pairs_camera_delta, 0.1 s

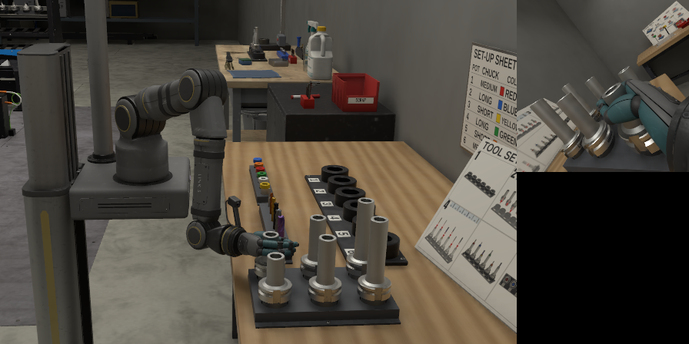R 69 146 1265, 100 2 -1, -1 18 -98, 0, tips 20 52 92, 18 56 104, 4 48 100. Base. Camera 616, 2 -95 -30

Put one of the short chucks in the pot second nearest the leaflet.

position x=+0 y=+0 z=+1 rotation rx=+0.0 ry=+0.1 rz=+0.0 thumb thumb_x=+4 thumb_y=+18 thumb_z=-18 index index_x=-1 index_y=+4 index_z=+2 middle middle_x=+0 middle_y=-14 middle_z=-10 | base forward=+0 left=+0 turn_left=+0.0
